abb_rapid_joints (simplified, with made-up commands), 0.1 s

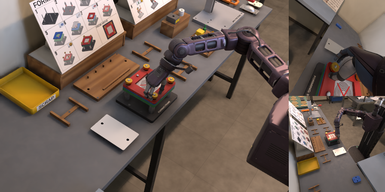R joints 97 34 -102 88 114 -49 -30, 534 -30 117, -1 0 -100, 26 96 0, 39, tips 13 13 104, 20 64 105, 6 65 105, -8 34 52, -18 33 47. Torso joints 568. Base. Camera 71 886 1080, 35 -63 -69, -81 -57 11
MoveAbsJ [97.1,34.4,-101.7,87.7,114.1,-49.2,-30.0], v10, fine, tool0;
g_MoveTo 38.6;
Set_thumb [13.0,13.2,104.3];
Set_index [20.5,63.8,104.9];
Set_middle [5.6,65.0,105.2];
Set_ring [-7.8,33.8,52.4];
Set_little [-18.0,33.3,46.6];
Set_torso [568.1];
Set_base [0.0,0.0,0.0];

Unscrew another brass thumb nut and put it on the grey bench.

MoveAbsJ [100.3,36.6,-102.1,90.2,112.7,-49.5,-23.8], v150, fine, tool0;
Set_thumb [12.8,13.7,104.3];
Set_index [19.5,64.6,104.9];
Set_middle [5.5,64.7,105.1];
Set_ring [-8.8,33.6,53.8];
Set_little [-17.7,32.6,46.9];
Set_base [-0.1,0.0,0.0];
